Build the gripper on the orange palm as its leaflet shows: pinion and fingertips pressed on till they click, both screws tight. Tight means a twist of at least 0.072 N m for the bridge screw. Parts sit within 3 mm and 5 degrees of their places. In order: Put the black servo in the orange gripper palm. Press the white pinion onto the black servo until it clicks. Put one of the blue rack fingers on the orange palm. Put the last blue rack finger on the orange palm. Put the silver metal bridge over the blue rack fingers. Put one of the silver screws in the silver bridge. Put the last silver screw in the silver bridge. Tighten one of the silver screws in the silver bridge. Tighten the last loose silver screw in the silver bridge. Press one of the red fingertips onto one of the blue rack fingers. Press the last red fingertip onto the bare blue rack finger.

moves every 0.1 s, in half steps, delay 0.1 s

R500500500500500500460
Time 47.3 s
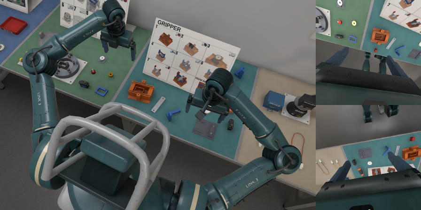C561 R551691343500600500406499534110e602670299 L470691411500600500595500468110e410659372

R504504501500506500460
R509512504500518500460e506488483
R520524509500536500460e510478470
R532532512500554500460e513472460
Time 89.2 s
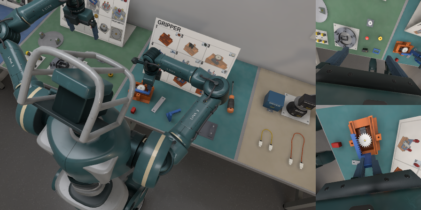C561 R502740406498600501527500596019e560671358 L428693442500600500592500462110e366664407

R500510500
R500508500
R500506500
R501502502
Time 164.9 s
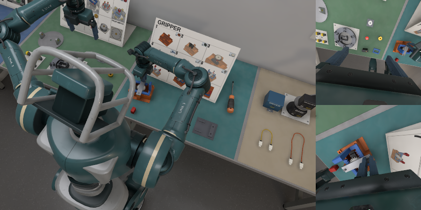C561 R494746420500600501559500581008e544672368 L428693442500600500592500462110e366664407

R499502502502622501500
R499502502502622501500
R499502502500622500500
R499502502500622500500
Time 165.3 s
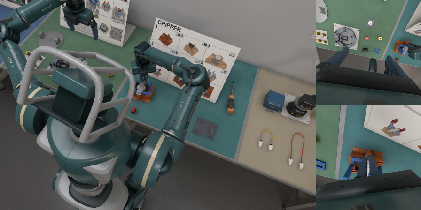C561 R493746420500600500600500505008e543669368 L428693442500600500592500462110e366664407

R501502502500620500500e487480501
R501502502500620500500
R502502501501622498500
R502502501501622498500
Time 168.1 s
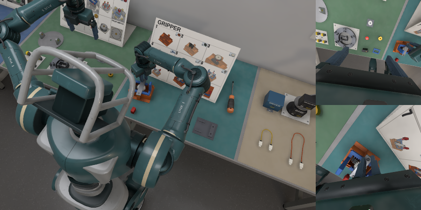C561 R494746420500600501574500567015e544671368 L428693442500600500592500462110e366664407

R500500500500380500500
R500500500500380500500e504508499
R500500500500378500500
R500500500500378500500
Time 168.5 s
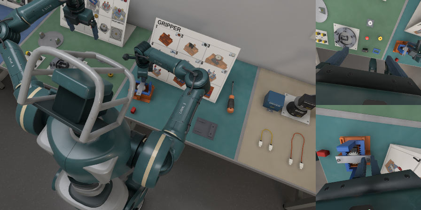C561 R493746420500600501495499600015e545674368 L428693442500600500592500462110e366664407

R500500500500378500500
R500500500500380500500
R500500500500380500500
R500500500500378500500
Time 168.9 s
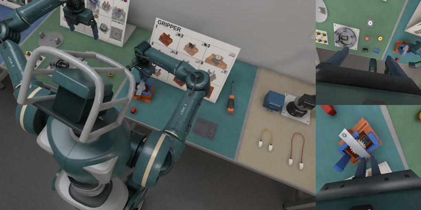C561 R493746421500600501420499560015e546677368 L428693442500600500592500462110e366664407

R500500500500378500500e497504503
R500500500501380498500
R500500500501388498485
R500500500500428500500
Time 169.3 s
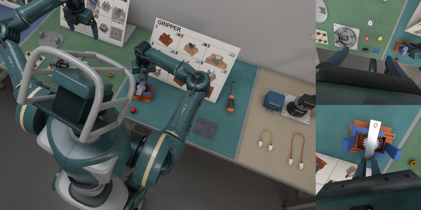C561 R493746420500600501403500476015e546678368 L428693442500600500592500462110e366664407

R500500500500472500500
hold
R500500500500508500500
R500502500500550500500
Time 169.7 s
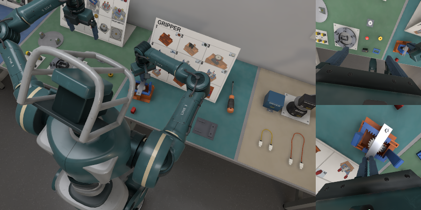C561 R493746420500600501410500455008e546679368 L428693442500600500592500462110e366664407

R500502500500594500500
R500502500500616500500
R500502500500620500500e496488501
R500502500499622502500
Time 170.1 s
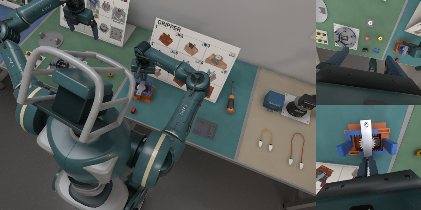C561 R494746420500600501402500521008e546678368 L428693442500600500592500462110e366664407

R498502499499620502500
R498502499500622500500
R498502501500622500500
R498502501500622500500e494486500
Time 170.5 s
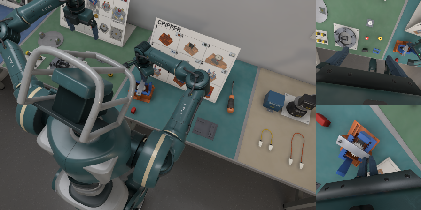C561 R494746420500600500454500589008e545676368 L428693442500600500592500462110e366664407

R498502501502622501500
R498504501502622501500
R498504501502622501500
R498504501502620501500e494486500
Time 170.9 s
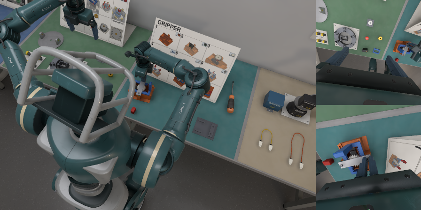C561 R494746420500600500541500591008e544673368 L428693442500600500592500462110e366664407

R498504501502620501500
R499506502502620501500
R499506502500620500500
R499506502500622500500e489482501
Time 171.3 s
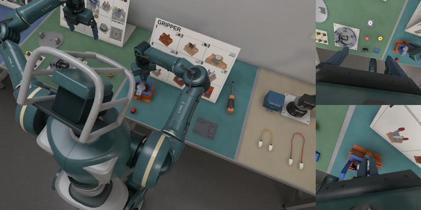C561 R493746420500600501596500527008e543670368 L428693442500600500592500462110e366664407

R499506502502620501500
R499506502502622501500
R501506502500622500500
R501506502500622500500
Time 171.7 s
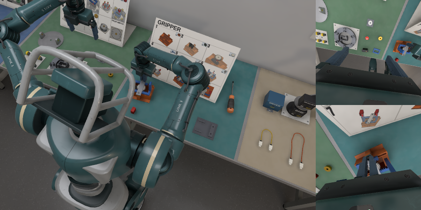C561 R493746420500600501582501443008e542666368 L428693442500600500592500462110e366663407

R501506502500622500500e484478500
R502506501500622500500
R500506500500622500500
R500506500500620500500
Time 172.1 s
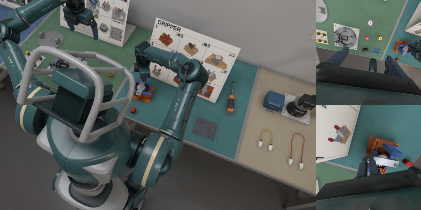C561 R494746420500600501507501400008e539662368 L428693442500600500592500462110e366664407

R498506499500614500500
R498506499500574500500
hold
R500504500500504500500
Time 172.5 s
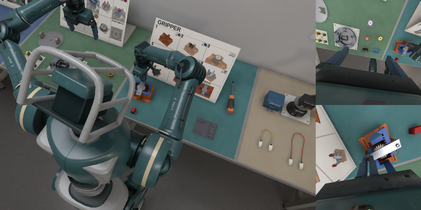C561 R494746420500600501445501416008e536658367 L428693442500600500592500462110e366664407

R500502500500500500514
R500502500500500500508
hold
hold
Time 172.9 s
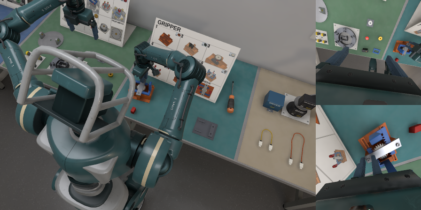C561 R493746420500600501444501417016e535658367 L428693442500600500592500462110e366664407

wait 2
R500490500500498500500
R500476500500492500500
R499466498500476500500
R497466495500454500503
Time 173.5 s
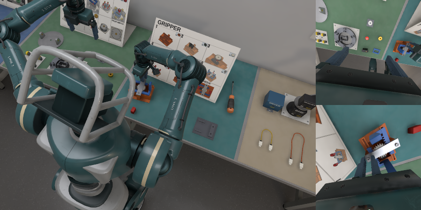C561 R494743420500600501447501415016e536657367 L428693442500600500592500462110e366664407

R498478491498426499500
R499490489498406499500
R497496487500396500500
R495498486500392500500
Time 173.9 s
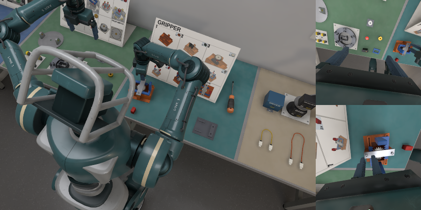C561 R493739419500600500493500400019e539657366 L428693442500600500592500462110e366664407

R495498488500390500500
R495500486500390500500
R497498487500390500500
R497498487500392500500
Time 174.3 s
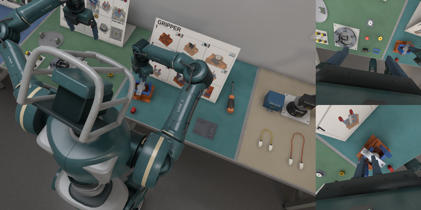C561 R492738416500600501567501426019e543660365 L428693442500600500592500462110e366664407

R495500486498392499500
R495500486498390499500e509510498
R495498486500390500500e509508498
R497498489500392500500e511510497
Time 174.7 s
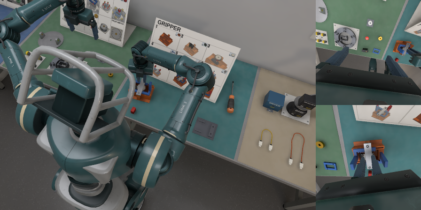C561 R491738413500600500600500496019e545663365 L428694442500600500592500462110e366664407

R497500487500392500500
R497498487499390502500
R495498486498390501500
R495498486500390500500
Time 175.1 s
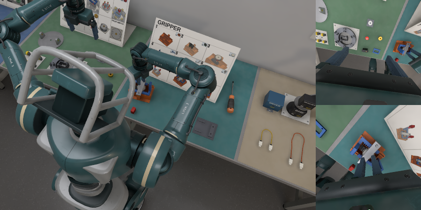C561 R491737410500600501572500569019e548666364 L428693442500600500592500462110e366664407

R495498486500392500500
R497500487500392500500
R497500489500390500500e504506499
R495498486500390500500
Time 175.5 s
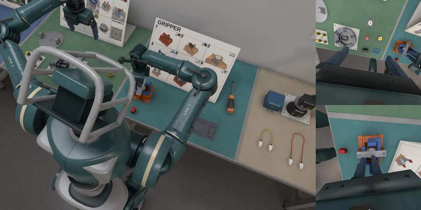C561 R490737407500600500501500600019e550669364 L428693442500600500592500462110e366664407

R495498486500390500500
R497500487498390499500
R497498487498390499500
R495498486500392500500
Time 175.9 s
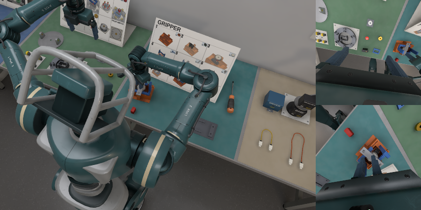C561 R489737404500600500428500569019e551671364 L428693442500600500592500462110e366664407

R495498486500390500500
R497502487500390500500e502502499
R497508489500396500500e502508501
R498516491500404500500e504518501
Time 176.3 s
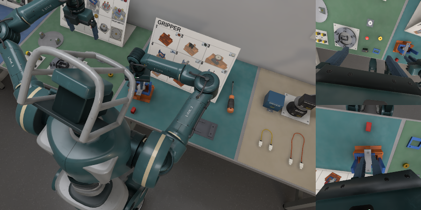C561 R488737402500600500400500496019e552673363 L428694442500600500592500462110e366664407

R498522493500426500500e501518502
R499522498498452499500e499512502
R500514500500476500500
R500506500
